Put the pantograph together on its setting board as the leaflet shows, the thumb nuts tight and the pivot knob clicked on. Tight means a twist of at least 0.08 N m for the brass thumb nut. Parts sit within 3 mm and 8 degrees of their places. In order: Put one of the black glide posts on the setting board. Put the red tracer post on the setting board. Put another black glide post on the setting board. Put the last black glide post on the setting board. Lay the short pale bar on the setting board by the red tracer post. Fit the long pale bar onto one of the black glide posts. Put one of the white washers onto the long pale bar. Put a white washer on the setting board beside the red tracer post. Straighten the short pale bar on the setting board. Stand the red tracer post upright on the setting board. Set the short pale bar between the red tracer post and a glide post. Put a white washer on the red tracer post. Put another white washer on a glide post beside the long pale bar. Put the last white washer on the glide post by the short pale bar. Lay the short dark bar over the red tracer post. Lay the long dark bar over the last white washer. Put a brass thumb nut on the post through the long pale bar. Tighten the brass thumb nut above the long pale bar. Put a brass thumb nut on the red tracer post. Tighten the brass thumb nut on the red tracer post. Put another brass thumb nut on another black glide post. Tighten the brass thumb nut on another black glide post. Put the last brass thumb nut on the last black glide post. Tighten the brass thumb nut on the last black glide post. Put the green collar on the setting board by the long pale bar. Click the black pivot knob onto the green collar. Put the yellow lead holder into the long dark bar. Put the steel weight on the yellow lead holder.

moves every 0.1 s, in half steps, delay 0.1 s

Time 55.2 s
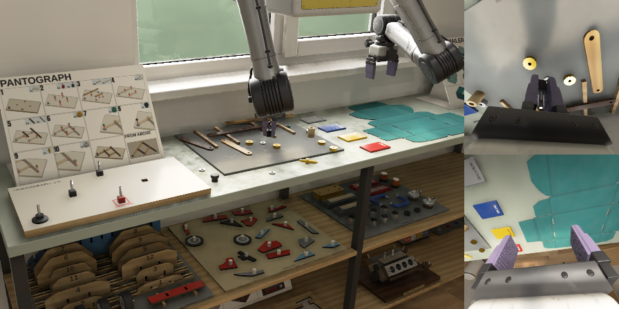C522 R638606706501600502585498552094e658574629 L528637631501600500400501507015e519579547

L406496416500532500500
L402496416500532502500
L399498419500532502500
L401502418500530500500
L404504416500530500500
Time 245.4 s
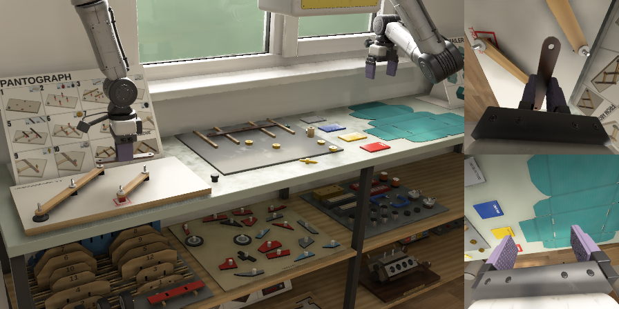C522 R638606706501600502585498552094e658574628 L432628553501600500471500596021e421500551

L472498445500540500500
L474500448500538500500
L477500456500532500500
L482502464500526502500
L485504469500524502500
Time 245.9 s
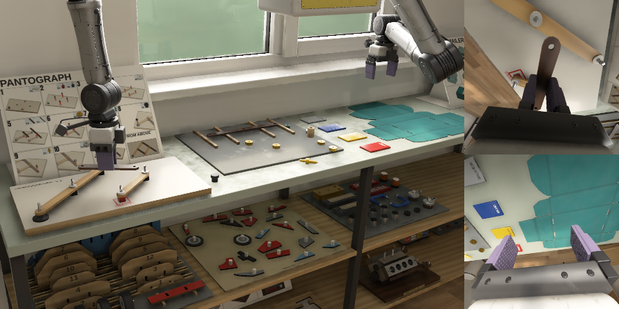C522 R638606706501600502585498552094e658574628 L425628541500600499502501600021e423500548

L485506469500524500500
L483504470500522500500
L485506471500520500500
L487508477500516500500
L493506489
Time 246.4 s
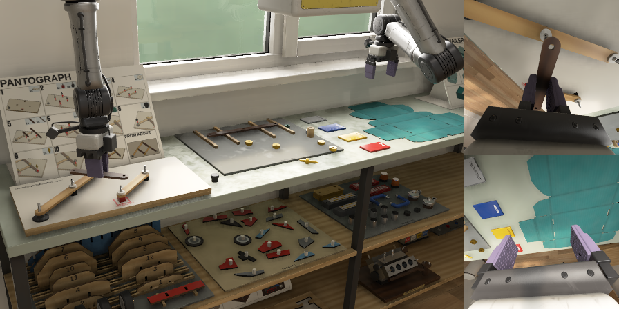C522 R638606706501600502585498552094e658574628 L422630533500600499521501598021e424502547

L496502496500504500500
hold
hold
hold
L500504498500500498500
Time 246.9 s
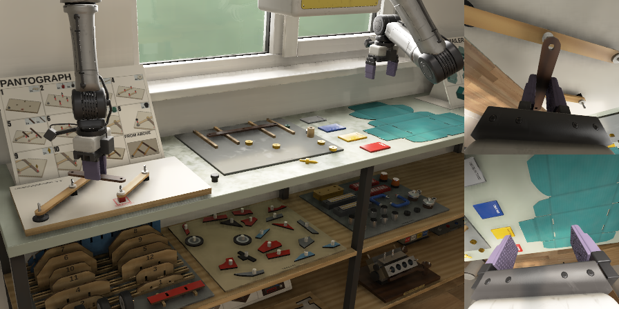C522 R638606707501600502585498552094e658574628 L421630533500600499522501597021e424503547

L498508498
L498510498
L498512500
L500512500
L500510500500500498500
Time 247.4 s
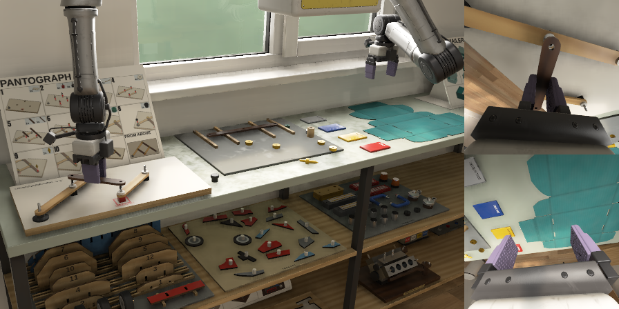C522 R638606707501600502585498552094e658574628 L421633532501600499522501597021e425505546

L498508500
L500510500
L508512501
L502516500
L496518500
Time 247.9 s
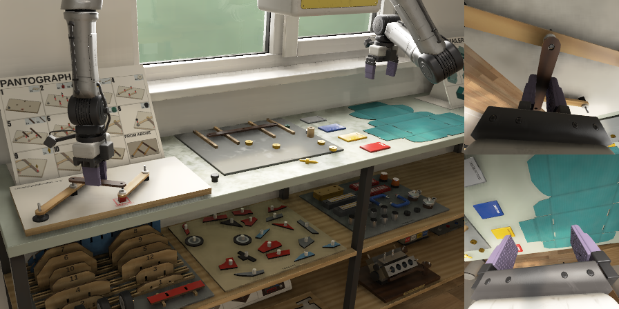C522 R637606706501600502585498552094e658574628 L421634532502600499522501598021e425507546

L494520501
L496520500
L504502502500500500500
hold
L498502502500500502500
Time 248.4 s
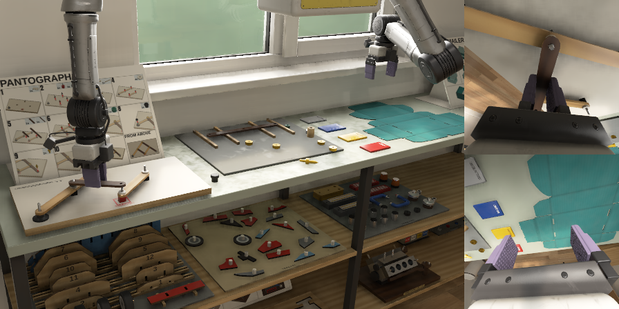C522 R638606707501600502585498552094e658574628 L421635532502600499522501597021e425507546

hold
hold
hold
hold
L496500500502500504500
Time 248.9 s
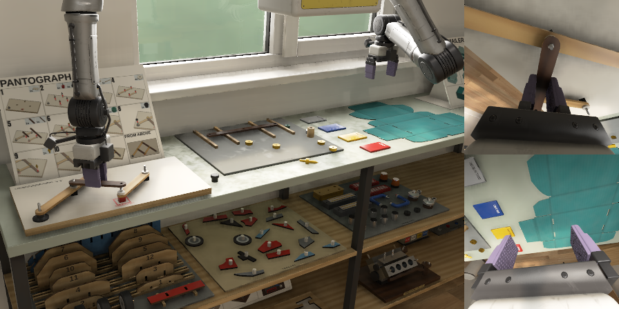C522 R638606706501600502585498552094e658574628 L421635532502600499522501598021e425507546

L496498502503500508500
L498496504503500510500
L498494502501500512500
L498490498501500512500
L498488498
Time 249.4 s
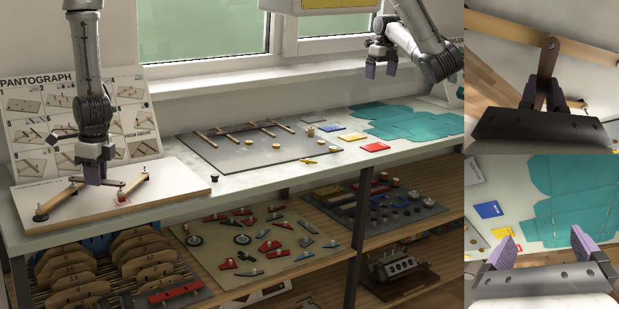C522 R638606707501600502585498552094e658574628 L421633533494600501522501598021e425506546

L498490498
L498492500
hold
hold
hold
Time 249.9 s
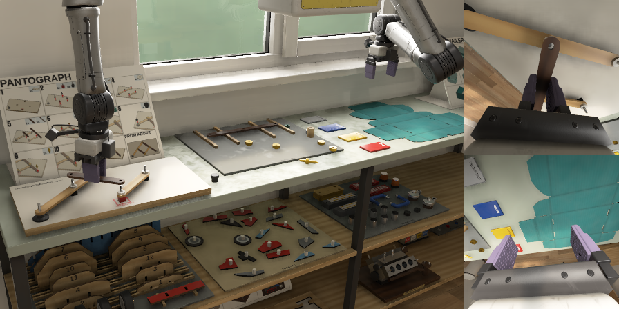C522 R638606707501600502585498552094e658574628 L420631532493600501522501598021e424504546

L500502500
L500506500500498500500
L500508500
L500510500
L500512500
L500510500
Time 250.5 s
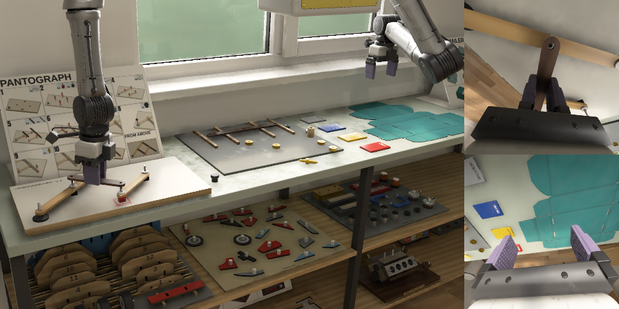C522 R638606707501600502585498552094e658574628 L420634532493600501521501598021e425506546

L500510500
L500510498
L500510498
L500508498
L500510500
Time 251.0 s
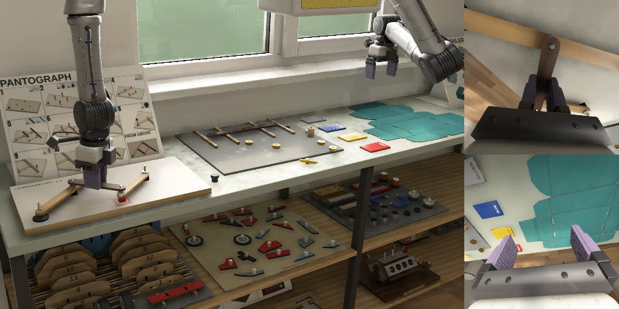C522 R638606707501600502585498552094e658574628 L420636532492600501521501598021e425509545

L502510500
L504510502
hold
hold
hold
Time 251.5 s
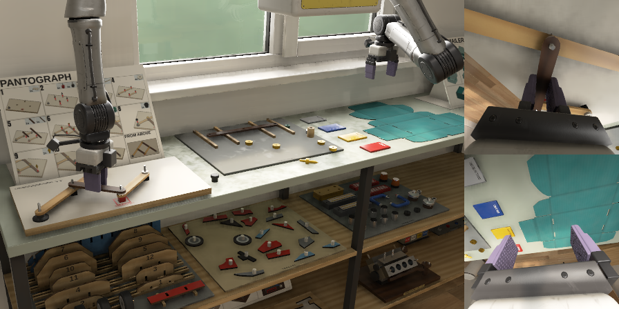C522 R638606706501600502585498552094e658574628 L421637532493600501521501598021e426510545

L500500500502500502514
L500500500502500502511
hold
hold
hold
hold
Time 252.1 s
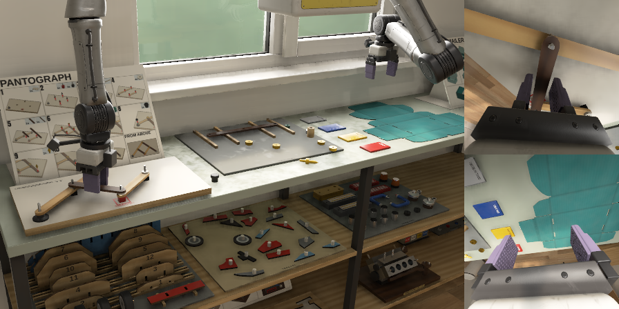C522 R638606707501600502585498552094e658574628 L421637532493600502521500598032e426510545

L500496500
L500488500
L500484500
L503486506
L512488519500496498500
L522486538500494498500
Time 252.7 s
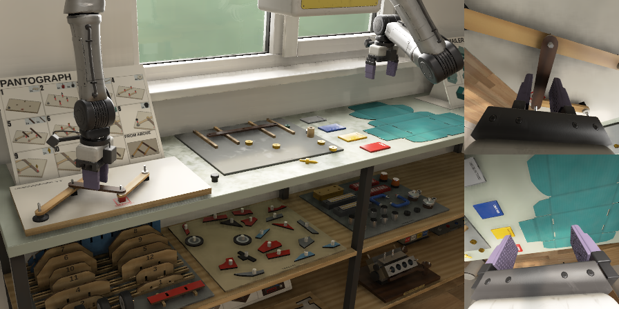C522 R638606706501600502585498552094e658574628 L421634533493600502521500598032e425507546

L530486551500492500503
L537488560500490500500
L541490564500488498500
L546492573500486498500
L556496586500484498500
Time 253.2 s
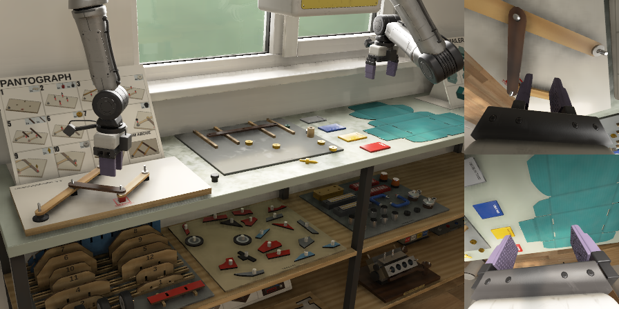C522 R638606706501600502585498552094e658574628 L430631548493600501512500599035e424503547

L563500598500484498500
L568500605500484498500
L568500605500482498500
L568502603502482498500
L568502605502482498500
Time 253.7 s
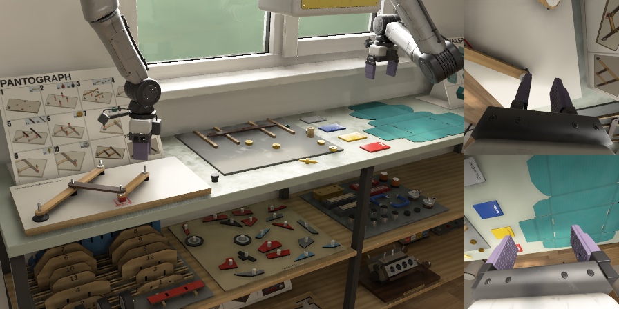C522 R638606707501600502585498552094e658574628 L447631574495600500497500600035e425512547

L566500609500482498500e523580491
L566502611500482498500e528594499
L570504603500482498500
L568504603502482500500
L564502604502482500500
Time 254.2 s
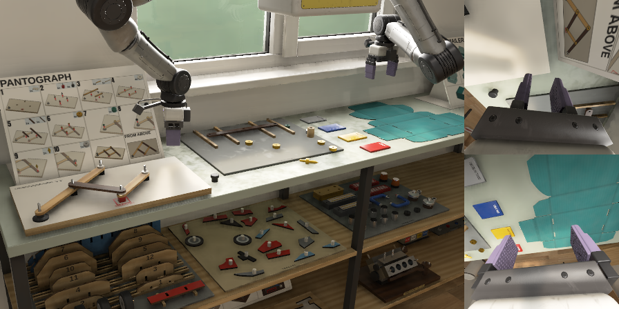C522 R638606706501600502585498552094e658574628 L464631602496600499480500598035e432536548

L562502604502482498500
L564502604500482498500
L566502603500484500500
L567498601502484500500
L565498602502482498500
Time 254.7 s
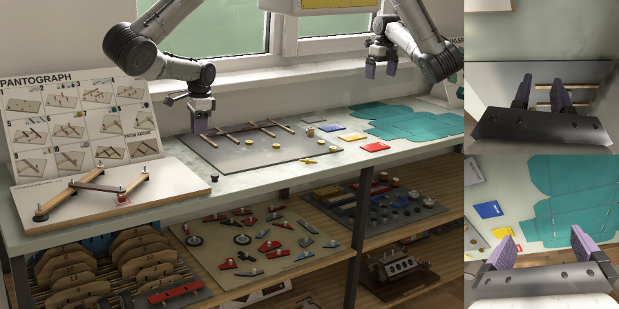C522 R638606707501600502585498552094e658574628 L481632629497600499465500594035e445564562

L564504604500482498500
L559508600500484498500
L552512585502486500500
L539512560502490500500
L524512536500494500500
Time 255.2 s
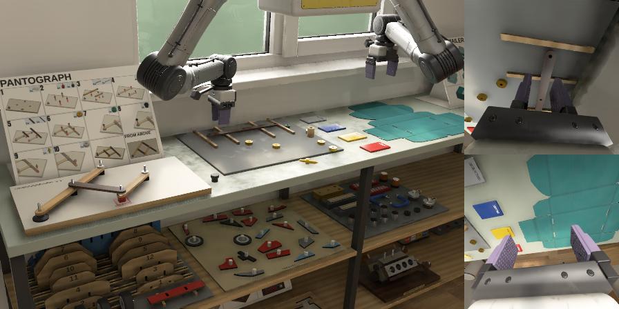C522 R638606707501600502585498552094e658574628 L497634655499600499451500587035e459580582

L512510517
L503506506500498500500
hold
L500500500
hold
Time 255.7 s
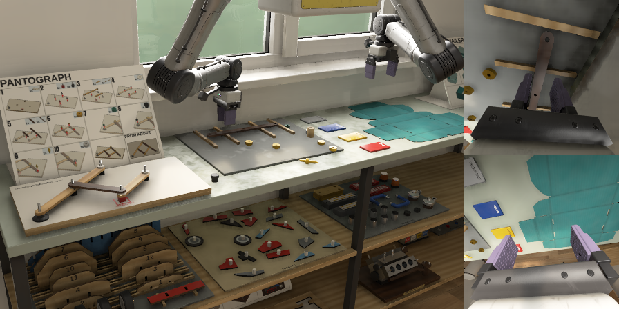C522 R638606707501600502585498552094e658574628 L499635657499600499450500587035e461581584

L502502500
L502506498
L504514498500500498500
L504526500
L504532500502500498500
L502534498
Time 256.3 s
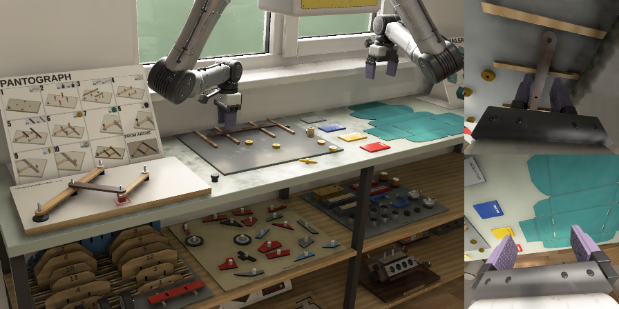C522 R638606707501600502585498552094e658574628 L500639657500600499450501587035e463582584

L500528498
L500518500
L502508502
hold
L500500498
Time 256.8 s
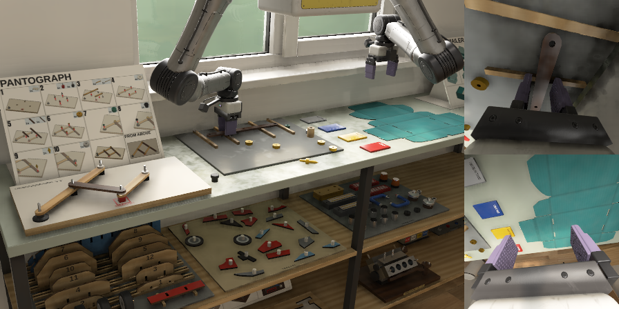C522 R638606707501600502585498552094e658574628 L500644657500600500450500587035e464582584

L498500498500500500465
hold
L500500500
hold
hold
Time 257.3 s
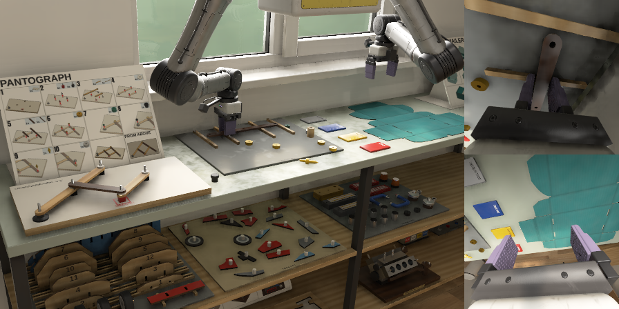C522 R638606707501600502585498552094e658574628 L500644657500600500450500587022e464582584

hold
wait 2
L498492496500502500500
L493482491
L483470478500506500500
L474458465500508500500
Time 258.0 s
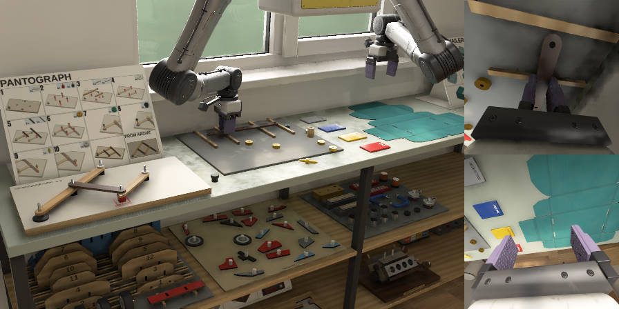C522 R638606707501600502585498552094e658574628 L499642655500600500451500587021e461581582

L458444446498512500500
L444436430498516500500
L437444418500518500500
L434458411500520500500
L431476405500522500500
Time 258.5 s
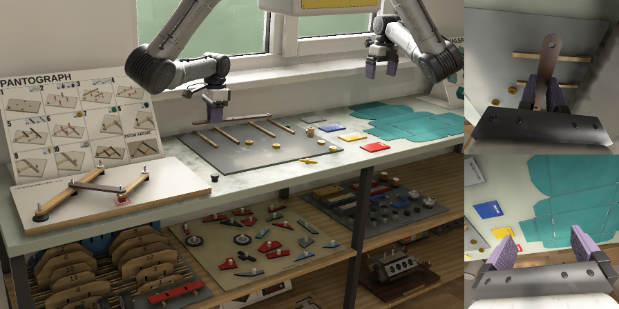C522 R638606707501600502585498552094e658574628 L486627638500600500463500593021e444564566

L429490403500522500500
L429498403500522500500
L429500405498522498500
L427500403498524498500
L423498404500524500500
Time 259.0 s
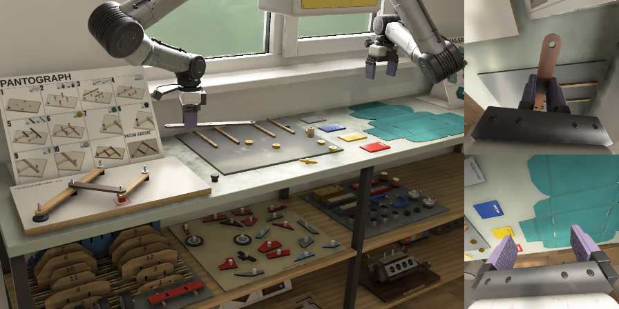C522 R638606706501600502585498552094e658574628 L468625613500600499483501599021e430535551

L425498400500522500500
L424500396500522500500
L426498395500522500500
L424498396500524500500
L429502403500522500500
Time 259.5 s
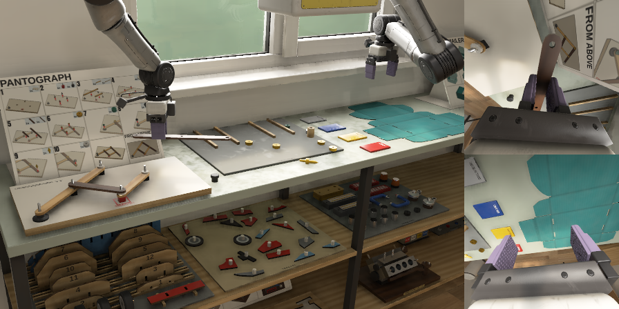C522 R638606707501600502585498552094e658574628 L448625586500600499504501600021e424508548

L434510411500522500500
L443520422498518500500
L453524435498514500500
L467522455500510500500
L479518474
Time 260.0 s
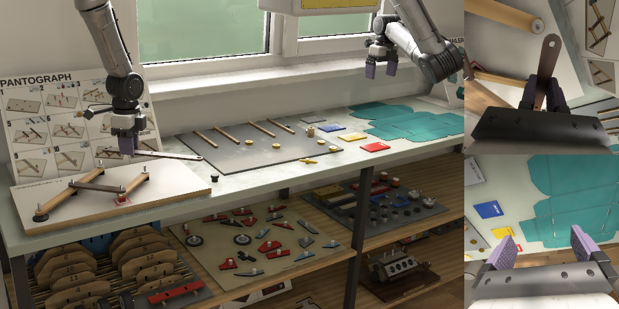C522 R638606706501600502585498552094e658574628 L433629565500600499520501598021e423503548

L491512489500502500500
hold
hold
hold
L502500500
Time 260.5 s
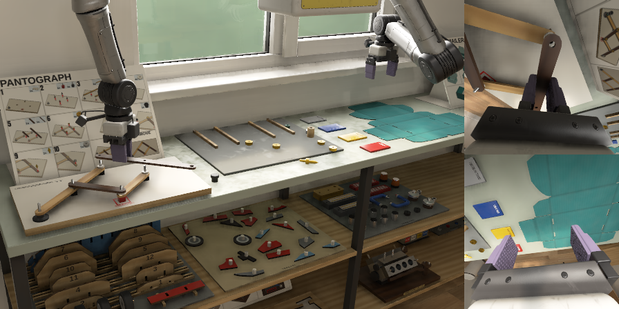C522 R638606707501600502585498552094e658574628 L431631563500600499522501598021e423504548

L502504500
L502508500
L500512500
L498512498
L498510500
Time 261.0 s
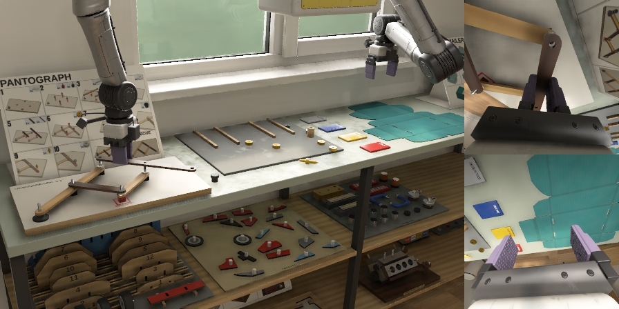C522 R638606707501600502585498552094e658574628 L431633563500600499522501598021e424506548

L500508500
L500508500
L498510500
L498510502
L498510502
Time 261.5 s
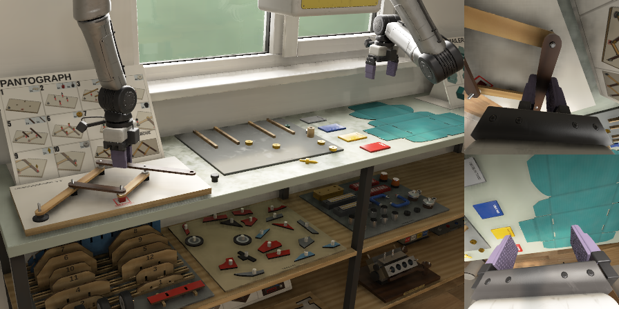C522 R638606707501600502585498552094e658574628 L431636563500600499522501598021e424509547

L500510500
L502512500
hold
L500500500500500500500
L500500500500500500500
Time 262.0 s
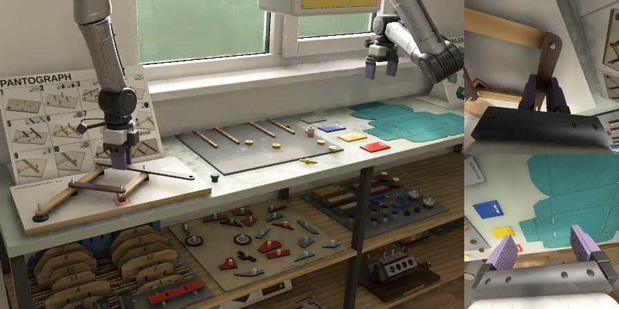C522 R638606706501600502585498552094e658574628 L430637563499600499522501598021e425510547

hold
hold
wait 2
L500500500
L502500500
L504500500500498498500
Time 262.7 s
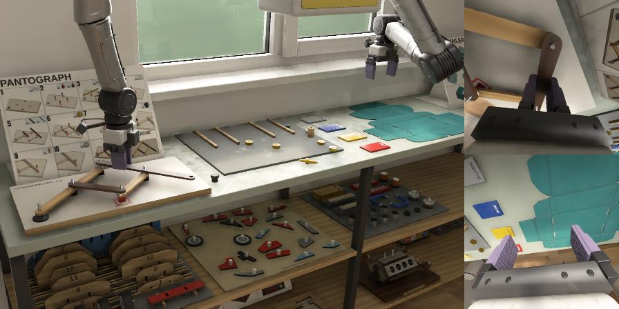C522 R638606707501600502585498552094e658574628 L430637563500600499522501598021e425510547

L502504500
L500506500
hold
hold
hold
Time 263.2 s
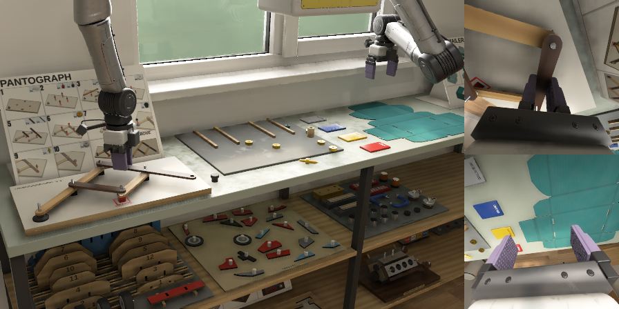C522 R638606707501600502585498552094e658574628 L431637563501600499521501598021e425510547

L500502500500500502515
L500502500500500502511
hold
hold
hold
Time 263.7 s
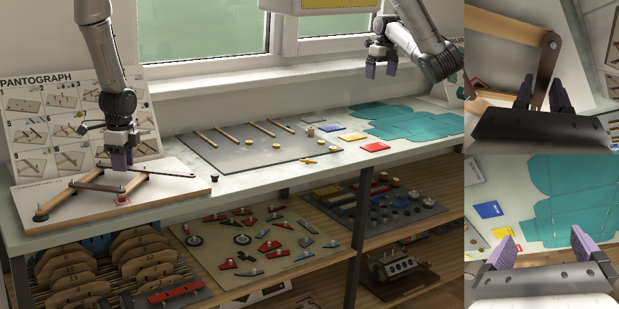C522 R638606707501600502585498552094e658574628 L431637563500600499521501598036e425511547

L498500500
L500496500
L500490500
L502486504
L507486507
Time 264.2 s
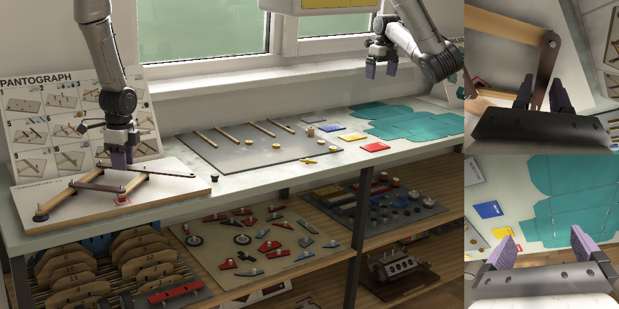C522 R638606707501600502585498552094e658574628 L431635563500600499521501598032e424509547

L522486518500496500500
L539484530500490500500
L562484548500484500505
L579486564500480500500
L595492574500478500500
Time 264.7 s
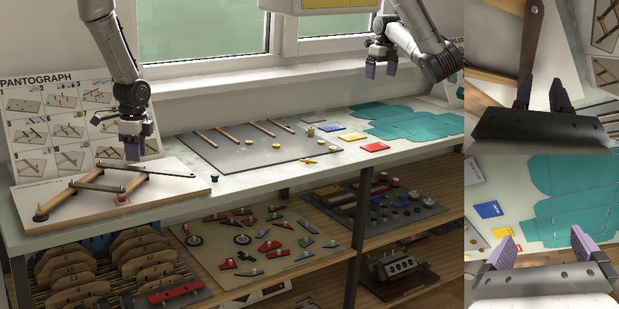C522 R638606706501600502585498552094e658574628 L443631573500600499511501599032e424509547

L603498579500476500500
L602500583500476500500
L596502586500476500500
L596502584500476500500
L602502583500476500500
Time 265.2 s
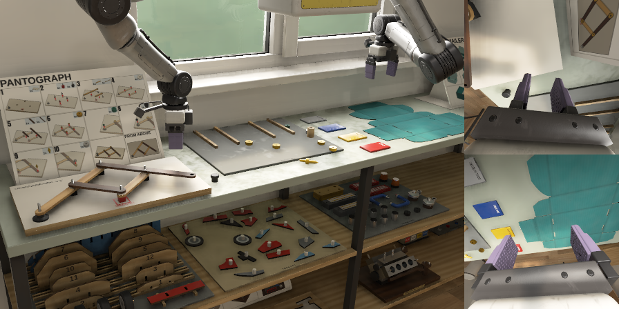C522 R638606707501600502585498552094e658574628 L469631595500600499489501599037e431531546

L603500581500476500500
L597502582500476502500
L596500584500476502500
L596496586500476500500
L596498584500476500500
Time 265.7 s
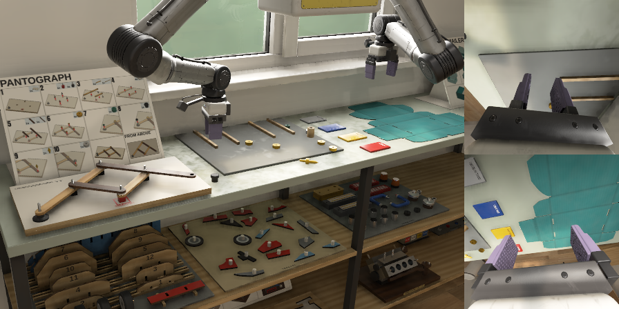C522 R638606706501600502585498552094e658574628 L495631617499600499467501595037e449562553

L593508580500476500500
L586518573500478500500
L575524562500482500500
L556522548500486502500
L535518530500492500500
